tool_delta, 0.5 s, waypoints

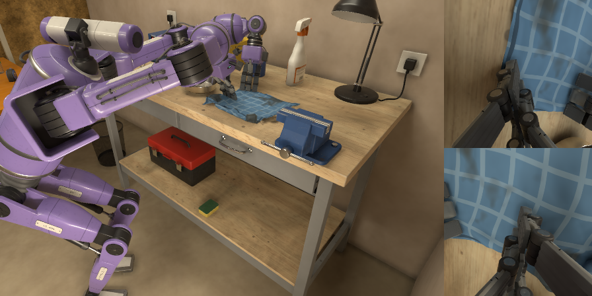R 31 479 1121, 23 95 20, -69 31 -65, 0. L 113 481 1195, -12 93 -36, -29 -38 -88, 0. Camera 1397, 0 55 84, 100 0 0

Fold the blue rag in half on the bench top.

R499543488499500500501 L500499503500500500501
